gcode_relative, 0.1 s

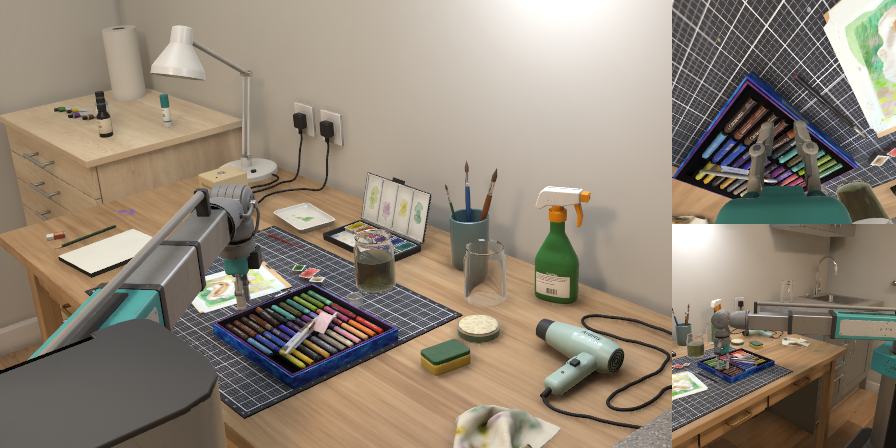R 541 -576 56, 0 0 -100, 72 -70 0, 22. Camera -814 168 826, 75 -54 -38, -61 -79 -7

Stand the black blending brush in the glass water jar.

G91 G1 X3.7 Y0.6 Z0.0 A0.2 B-0.1 C4.0 S21.9
